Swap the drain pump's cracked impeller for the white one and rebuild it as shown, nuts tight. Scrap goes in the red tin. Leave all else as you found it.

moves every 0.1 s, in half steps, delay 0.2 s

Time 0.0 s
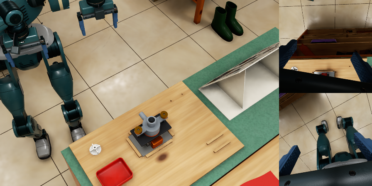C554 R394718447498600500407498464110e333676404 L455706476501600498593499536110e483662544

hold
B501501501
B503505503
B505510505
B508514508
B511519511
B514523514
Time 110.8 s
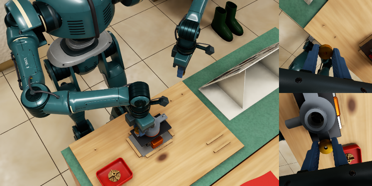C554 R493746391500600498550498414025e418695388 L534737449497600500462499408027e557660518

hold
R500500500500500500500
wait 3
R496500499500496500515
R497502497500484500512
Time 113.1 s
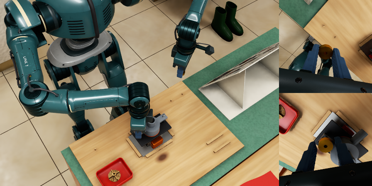C554 R493746390501600502492498600037e418692388 L534737449497600500462499408027e557660518

R498500499500390500500
R497500501500390500500
R500500500500388500500
R500500500500388500500
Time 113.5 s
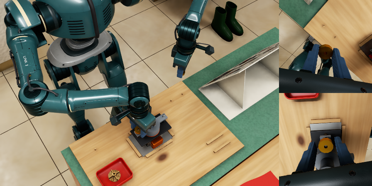C554 R493746390499600502421498562037e418692388 L534737449497600500462499408027e557660518

R500500500500388500500
R500500500500390500500
R500500500500390500500
R500500500499388502500
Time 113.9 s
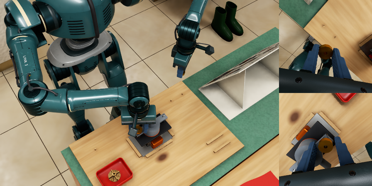C554 R493746390498600501401498483037e417691387 L534737449497600500462499408027e557660518

R498498499500388500500
R500498500500396500482
R500500500500432500500
R500500500500476500500
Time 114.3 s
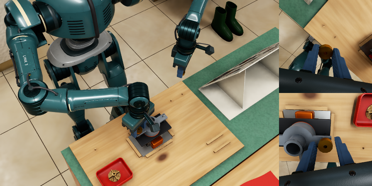C554 R492746390498600499445498417037e417691387 L534737449497600500462499408027e557660518

R500500500500538500500
R500500500500588500500
R500500500500610500500
R500500500500612500491
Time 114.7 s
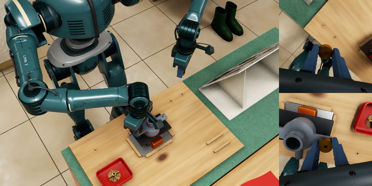C554 R493746391498600499444498417025e417690387 L534737449497600500462499408027e557660518

R500500500500612500500
R500500500500612500500
R500500500500612500500
R500502500500612500500
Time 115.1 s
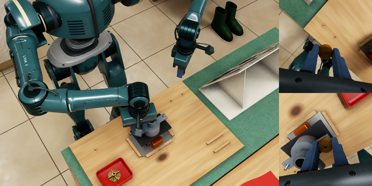C554 R493746390498600501401498485025e417691388 L534737449497600500462499408027e557660518

R500502500500612500500
R500500500500614500500
R500500500500614500500
R501500498500612500500
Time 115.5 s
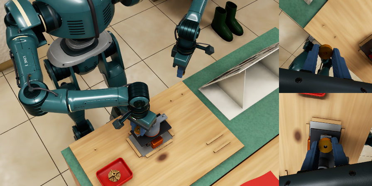C554 R493746390499600502423498563025e418692388 L534737449497600500462499408027e557660518

R501500498500612500500
R501502498500614500500
R501500498500612500500
R498500499500612500500
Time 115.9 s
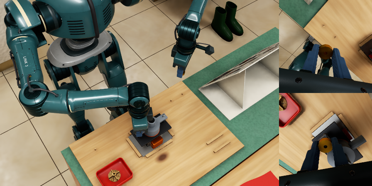C554 R493746390501600502496498600025e418693388 L534737449497600500462499408027e557660518

R498500499500614500500
R498500499500614500500
R501500498500612500500
R501500498500612500500
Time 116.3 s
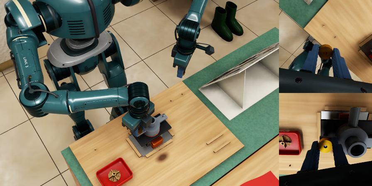C554 R493746390502600501571498570025e418693388 L534737449497600500462499408027e557660518

R501500498500614500500
R501500498500614500500e500498500
R501500498500612500500
R501500498500612500500
